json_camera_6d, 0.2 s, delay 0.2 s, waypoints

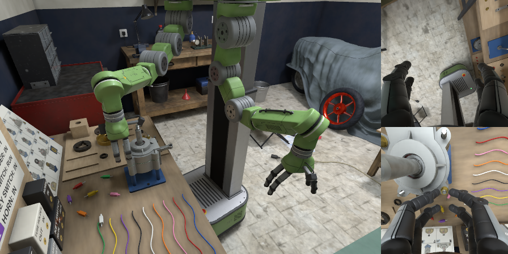R -237 98 767, 1 85 53, 35 49 -80, 16, tips 19 -16 147, 18 16 147, -18 16 147, -18 -16 146. L 344 208 756, 1 85 52, -100 2 -2, 126, tips 18 74 147, 18 -74 147, -18 -74 147, -18 74 147. Base. Camera 645, -1 -85 -52
{"right": {"position": [-0.237, 0.098, 0.767], "rotation": [0.935, -0.198, 0.294, 0.355, 0.492, -0.795], "gripper": 0.016, "thumb": [0.019, -0.016, 0.147], "index": [0.018, 0.016, 0.147], "middle": [-0.018, 0.016, 0.147], "ring": [-0.018, -0.016, 0.146]}, "left": {"position": [0.344, 0.208, 0.756], "rotation": [0.032, 0.519, -0.854, -0.999, 0.023, -0.023], "gripper": 0.126, "thumb": [0.018, 0.074, 0.147], "index": [0.018, -0.074, 0.147], "middle": [-0.018, -0.074, 0.147], "ring": [-0.018, 0.074, 0.147]}, "base": [0.000, 0.000, 0.000]}

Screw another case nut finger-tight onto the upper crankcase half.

{"right": {"position": [-0.226, 0.105, 0.758], "rotation": [0.334, -0.494, 0.803, 0.943, 0.169, -0.288], "gripper": 0.017, "thumb": [0.019, -0.016, 0.147], "index": [0.018, 0.017, 0.147], "middle": [-0.018, 0.016, 0.147], "ring": [-0.018, -0.016, 0.147]}, "left": {"position": [0.344, 0.208, 0.756], "rotation": [0.029, 0.524, -0.851, -1.000, 0.019, -0.022], "gripper": 0.126, "thumb": [0.018, 0.074, 0.147], "index": [0.018, -0.074, 0.147], "middle": [-0.018, -0.074, 0.147], "ring": [-0.018, 0.074, 0.147]}, "base": [0.000, 0.000, -0.001]}
